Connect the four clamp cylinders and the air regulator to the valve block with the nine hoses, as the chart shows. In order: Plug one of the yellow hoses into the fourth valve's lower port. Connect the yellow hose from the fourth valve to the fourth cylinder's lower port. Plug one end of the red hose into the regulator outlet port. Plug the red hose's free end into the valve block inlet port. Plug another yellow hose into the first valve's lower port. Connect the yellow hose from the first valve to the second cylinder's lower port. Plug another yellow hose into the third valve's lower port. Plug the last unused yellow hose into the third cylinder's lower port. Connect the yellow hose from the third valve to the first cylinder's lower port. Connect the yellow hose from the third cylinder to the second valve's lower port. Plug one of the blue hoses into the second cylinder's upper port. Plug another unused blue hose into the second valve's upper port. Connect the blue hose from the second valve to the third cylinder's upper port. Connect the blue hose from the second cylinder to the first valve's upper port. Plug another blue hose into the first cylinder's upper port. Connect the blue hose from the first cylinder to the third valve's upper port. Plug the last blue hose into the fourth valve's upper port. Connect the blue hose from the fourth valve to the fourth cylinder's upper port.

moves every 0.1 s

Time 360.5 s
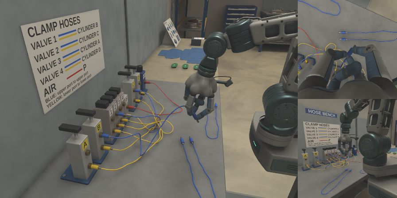C528 R540610423480598510431493428003t500487658i531500659m500509657r523500599e617525394

R479487468492538513500
R476493468491538513500
R474497468490537513500
R473500473489537513500
R472501479488537513500
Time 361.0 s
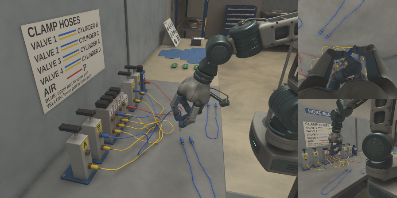C528 R526607407466593512406467491003t500487658i531500659m500509657r523500599e618524393

R472502488487536514500
R473503497486535514500
R475503508484535514500
R476504517483535515500
R476506524483534515500
